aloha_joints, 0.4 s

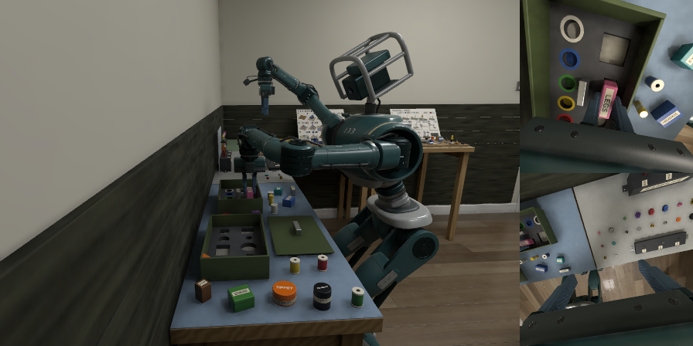R joints 150 55 -116 90 -57 115 -145, 381 -335 319, 0 0 -100, 0 -100 0, 110. L joints 91 17 -84 88 90 -96 -17, 469 24 56, 1 0 -100, -100 -3 -1, 21. Torso joints 252. Base. Camera 506 1070 400, -7 -96 -26, -100 7 0
[1.583, 0.293, -1.471, 1.535, 1.571, -1.673, -0.302, 0.19, 2.625, 0.963, -2.024, 1.571, -0.990, 2.010, -2.538, 1.00, 0.252, 0.000, 0.000, 0.000]

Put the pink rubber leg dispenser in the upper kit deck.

[1.567, 0.294, -1.479, 1.539, 1.556, -1.659, -0.301, 0.09, 2.625, 0.963, -2.024, 1.572, -0.990, 2.010, -2.538, 1.00, 0.252, 0.000, 0.000, 0.000]
